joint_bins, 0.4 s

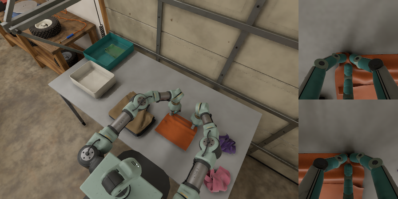R joints 91 4 -119 43 -92 82 -47, 653 -84 836, 3 0 -100, -50 -86 -2, 11, tips 0 -11 147, 11 6 147, -15 9 147. L joints 92 5 -123 44 -88 80 -48, 655 96 836, 4 0 -100, 49 -87 2, 10, tips 0 12 148, 11 -7 148, -13 -8 147. Torso joints 341. Base. Camera 30 -130 1959, 45 33 -83, 58 -81 0

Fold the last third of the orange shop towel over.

128 128 128 127 128 128 127 0 128 128 128 125 126 128 132 125 128 128 127 128 127 128 129 127 0 128 128 128 125 129 128 132 131 128 128 128 128 128
